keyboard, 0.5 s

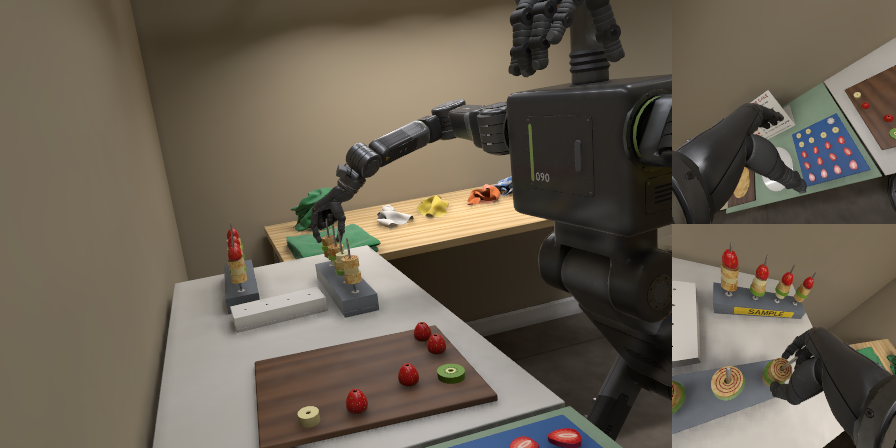R -67 365 1378, -7 98 -16, -92 0 40, 26, tips 14 19 124, 15 75 126, 7 44 64, -10 42 56, -22 41 51. L 233 -4 561, 0 100 0, 93 0 36, 96, tips 15 12 123, 21 -106 124, 4 -106 125, -13 -107 122, -28 -104 102. Base. Camera 480, -3 23 97, 99 13 0

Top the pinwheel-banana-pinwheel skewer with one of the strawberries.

R> r35 s4 q1 z3 middle 0 0 7 ring 0 -1 5 little 1 -2 6
